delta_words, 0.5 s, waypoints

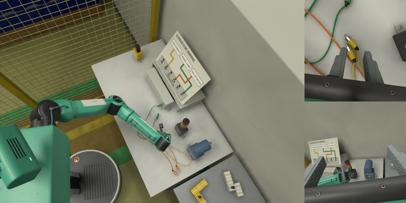R 14 800 -106, 71 15 69, 68 11 -73, 110. L 128 1378 356, 5 86 51, 100 -1 -9, 29. Base. Camera 1460, 4 92 39, 100 -5 0

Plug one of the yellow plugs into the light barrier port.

R right 0 L right 3 down 25 near 25 tipaway 4 ccw 14 B500500500
